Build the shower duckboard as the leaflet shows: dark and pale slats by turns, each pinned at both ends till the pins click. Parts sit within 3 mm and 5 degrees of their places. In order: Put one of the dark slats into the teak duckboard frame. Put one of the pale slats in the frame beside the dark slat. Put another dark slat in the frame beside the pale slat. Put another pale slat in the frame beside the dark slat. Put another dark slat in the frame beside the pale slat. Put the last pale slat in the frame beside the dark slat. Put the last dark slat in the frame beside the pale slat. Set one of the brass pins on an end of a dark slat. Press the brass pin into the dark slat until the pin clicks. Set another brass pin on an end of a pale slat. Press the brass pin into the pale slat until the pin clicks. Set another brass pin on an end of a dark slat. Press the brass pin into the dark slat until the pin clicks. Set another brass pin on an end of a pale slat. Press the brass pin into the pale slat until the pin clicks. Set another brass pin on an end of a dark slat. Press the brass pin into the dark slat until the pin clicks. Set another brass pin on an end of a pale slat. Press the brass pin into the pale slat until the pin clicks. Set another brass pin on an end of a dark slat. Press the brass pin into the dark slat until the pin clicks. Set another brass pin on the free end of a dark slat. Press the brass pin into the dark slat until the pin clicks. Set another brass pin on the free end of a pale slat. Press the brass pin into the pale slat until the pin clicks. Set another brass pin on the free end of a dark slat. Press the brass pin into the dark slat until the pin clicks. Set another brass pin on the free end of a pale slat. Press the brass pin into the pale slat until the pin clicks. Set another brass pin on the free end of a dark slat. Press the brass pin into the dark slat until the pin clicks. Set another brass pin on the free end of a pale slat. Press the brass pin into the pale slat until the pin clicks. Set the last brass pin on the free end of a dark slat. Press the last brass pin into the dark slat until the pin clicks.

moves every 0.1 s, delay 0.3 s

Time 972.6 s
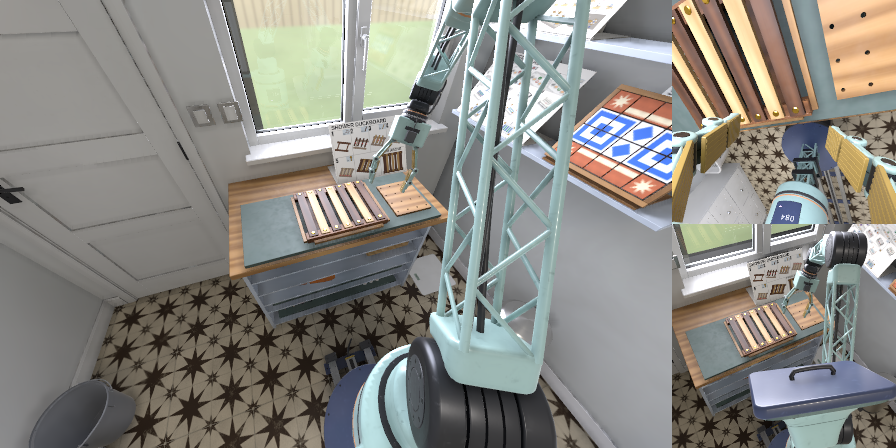C548 R554638429476593472597522491129e563485367

R507484507514486492500
R505490504508492495500
hold
hold
hold
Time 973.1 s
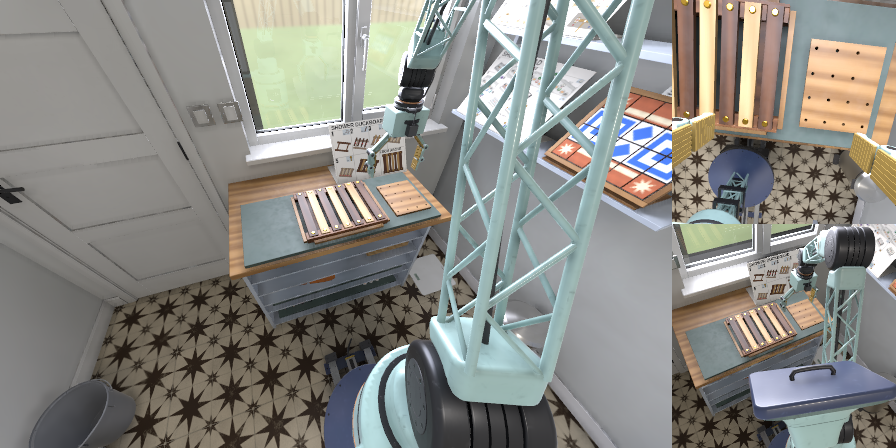C548 R557629433498600498596502529176e553467346

hold
hold
hold
hold
hold
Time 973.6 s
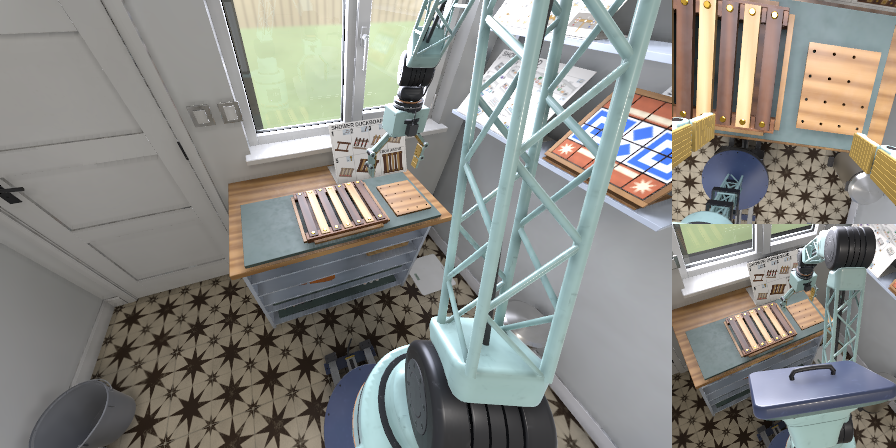C548 R557628433500600500595500531176e552466344

hold
hold
hold
hold
hold
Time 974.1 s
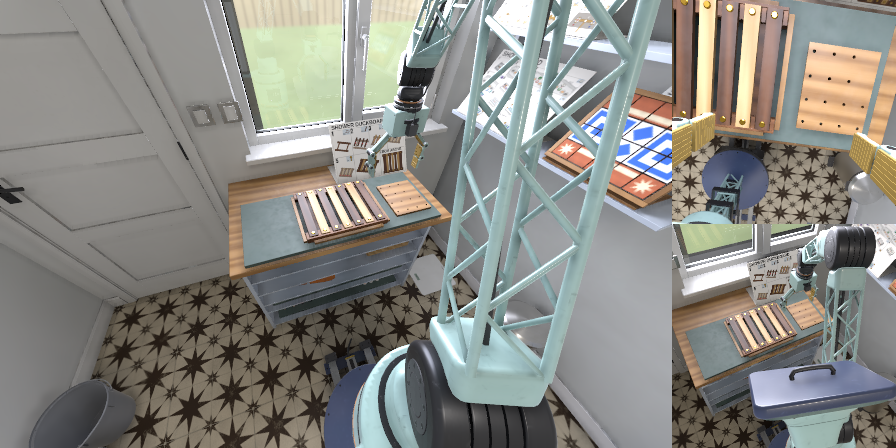C548 R557628433500600500595500531176e552466344

done
